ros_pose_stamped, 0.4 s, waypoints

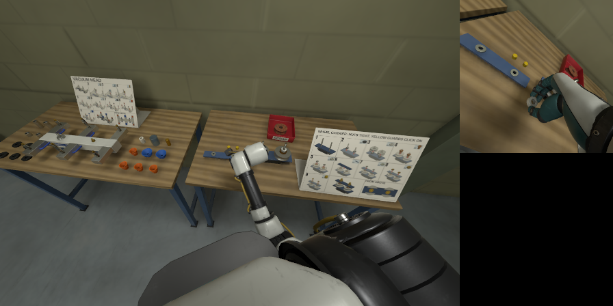R 457 -288 68, 1 0 -100, 88 -47 0, 16, tips 15 30 124, 25 63 126, 6 58 125, -10 40 58, -21 40 53. Base. Head -22 50. Camera 62 -32 692, 60 -24 -77, -37 -93 0
pose: {position: {x: 0.4571, y: -0.2880, z: 0.0678}, orientation: {x: 0.858, y: 0.514, z: 0.003, w: 0.001}}
gripper: {position: 0.0161}
thumb: {thumb_x: 0.0152, thumb_y: 0.0295, thumb_z: 0.1243}
index: {index_x: 0.0245, index_y: 0.0629, index_z: 0.1260}
middle: {middle_x: 0.0058, middle_y: 0.0584, middle_z: 0.1253}
ring: {ring_x: -0.0096, ring_y: 0.0400, ring_z: 0.0583}
little: {little_x: -0.0212, little_y: 0.0402, little_z: 0.0533}
base: {forward: 0.0000, left: 0.0000, turn_left: 0.000}
head: {pan: -0.384, tilt: 0.872}

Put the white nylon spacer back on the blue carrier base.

pose: {position: {x: 0.4671, y: -0.3098, z: 0.1217}, orientation: {x: 0.858, y: 0.514, z: 0.002, w: 0.000}}
gripper: {position: 0.0013}
thumb: {thumb_x: 0.0158, thumb_y: 0.0399, thumb_z: 0.1214}
index: {index_x: 0.0225, index_y: 0.0559, index_z: 0.1230}
middle: {middle_x: 0.0060, middle_y: 0.0546, middle_z: 0.1235}
ring: {ring_x: -0.0096, ring_y: 0.0411, ring_z: 0.0575}
little: {little_x: -0.0212, little_y: 0.0413, little_z: 0.0516}
base: {forward: 0.0001, left: 0.0001, turn_left: 0.000}
